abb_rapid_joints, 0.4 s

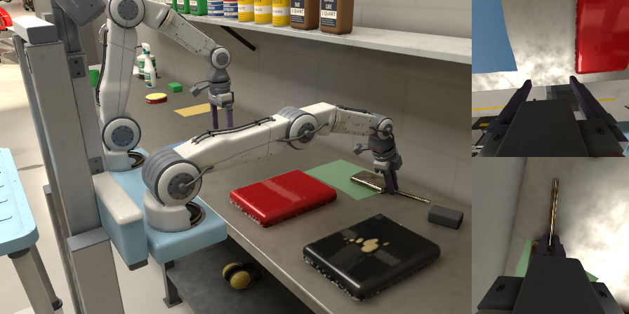R joints 2 77 32 0 49 73, 987 -210 898, 38 -1 -93, -90 -26 -36, 11. L joints -7 5 124 0 51 7, 591 145 1068, 0 0 -100, 0 -100 0, 80. Torso joints 742. Camera -22 -982 1550, 46 79 -40, 85 -52 -5
T_ROB_R: MoveAbsJ [2.0,76.8,31.8,-0.1,49.1,73.1], vmax, fine, tool0;
T_ROB_R: g_MoveTo 11.3;
T_ROB_L: MoveAbsJ [-7.2,5.1,123.7,0.0,51.2,7.2], vmax, fine, tool0;
T_ROB_L: g_MoveTo 80.0;
Set_torso [742.3];

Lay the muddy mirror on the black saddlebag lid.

T_ROB_R: MoveAbsJ [2.0,75.0,32.9,-0.1,49.8,73.1], vmax, fine, tool0;
T_ROB_R: g_MoveTo 0.0;
T_ROB_L: MoveAbsJ [-7.3,5.0,123.7,0.0,51.3,7.2], vmax, fine, tool0;
